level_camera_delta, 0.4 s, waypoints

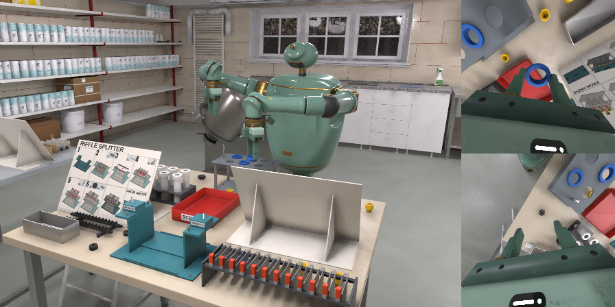R -81 327 1889, 1 100 0, 39 0 -92, 62. L 92 436 1519, -1 100 -1, 32 -1 -95, 48. Base. Camera 663, 0 27 96, 100 -1 0

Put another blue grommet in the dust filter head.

R500500500 L503475577501500499495
